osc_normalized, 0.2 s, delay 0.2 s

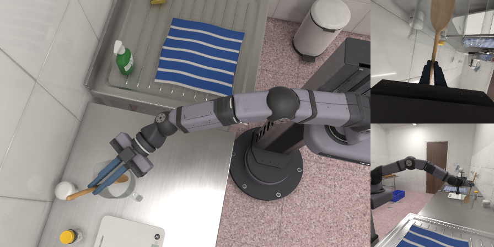R 422 -704 1074, 77 -59 -23, 60 80 -5, 11. Camera 443 -439 1920, -30 -7 -95, -22 98 0

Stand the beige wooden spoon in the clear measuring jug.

[0.001, -0.008, -0.060, 0.016, 0.030, 0.001, 1.00]
